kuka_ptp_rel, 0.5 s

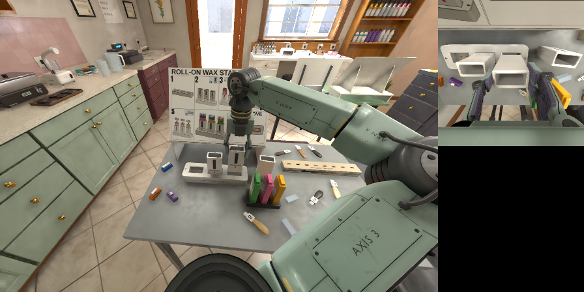R joints 70 113 -75 110 -63 95 49, 650 -69 166, 0 0 -100, -9 -100 0, 59. Torso joints 618. Base. Camera 241 0 537, 76 0 -65, 0 -100 0

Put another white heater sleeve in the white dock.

PTP_REL {A1 0.21, A2 -1.99, A3 -2.93, A4 2.75, A5 -2.81, A6 -2.82, A7 1.01}
GRIP(49.9)
